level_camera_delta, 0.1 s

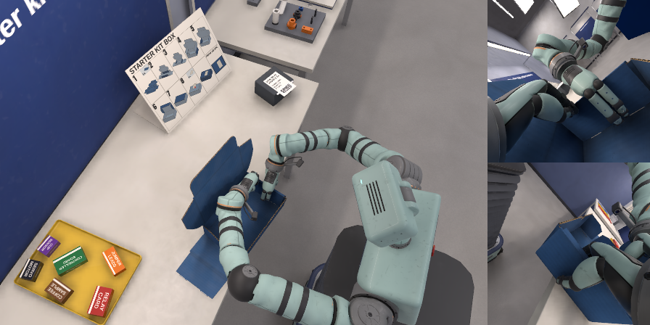R 94 1314 649, -2 100 -3, -45 -4 -89, 13, tips 13 27 105, 18 53 106, 4 52 105. L 45 1259 671, 21 88 42, -39 47 -79, 0, tips 11 -41 102, 17 -37 104, 4 -41 104. Base. Camera 2137, 0 86 51, 100 0 0

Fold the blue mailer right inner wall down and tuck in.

R500500500500500500497t500502499i500499500m500500500 L501500500500500500501t506474484i498517490m500511494
